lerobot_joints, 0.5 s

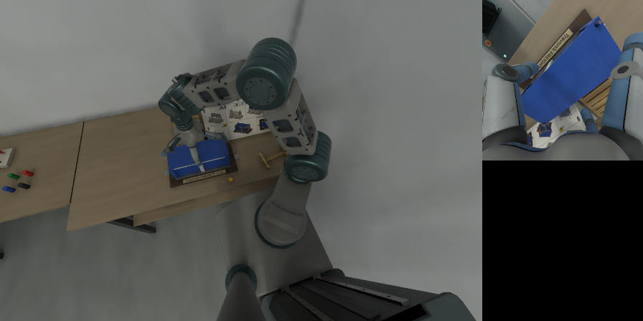R joints 41 -95 26 101 3 51 53, 432 208 155, 3 0 -100, 100 -2 3, 118, tips 0 -69 158, 124 0 138, 0 68 158, -124 0 138. Torso joints 582. Base. Head -17 62. Camera 2 144 785, 45 -14 -88, -29 -96 0
{"j1.pos": 41.1, "j2.pos": -94.7, "j3.pos": 26.5, "j4.pos": 101.2, "j5.pos": 2.6, "j6.pos": 51.4, "j7.pos": 53.0, "grip.pos": 74, "thumb_x.pos": 0.0, "thumb_y.pos": -68.7, "thumb_z.pos": 157.5, "index_x.pos": 123.8, "index_y.pos": 0.0, "index_z.pos": 138.4, "middle_x.pos": 0.0, "middle_y.pos": 68.4, "middle_z.pos": 157.9, "ring_x.pos": -124.0, "ring_y.pos": 0.0, "ring_z.pos": 137.9, "t1.pos": 582.3, "forward.pos": 0.0, "left.pos": 0.0, "turn_left.pos": 0.0, "pan.pos": -16.9, "tilt.pos": 61.9}

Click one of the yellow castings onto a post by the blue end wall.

{"j1.pos": 40.9, "j2.pos": -94.5, "j3.pos": 26.2, "j4.pos": 101.1, "j5.pos": 2.6, "j6.pos": 52.0, "j7.pos": 53.0, "grip.pos": 87, "thumb_x.pos": 0.0, "thumb_y.pos": -81.4, "thumb_z.pos": 159.1, "index_x.pos": 107.0, "index_y.pos": 0.0, "index_z.pos": 150.6, "middle_x.pos": 0.0, "middle_y.pos": 83.1, "middle_z.pos": 159.0, "ring_x.pos": -107.2, "ring_y.pos": 0.0, "ring_z.pos": 150.6, "t1.pos": 582.2, "forward.pos": -0.1, "left.pos": 0.0, "turn_left.pos": 0.0, "pan.pos": -16.9, "tilt.pos": 61.9}
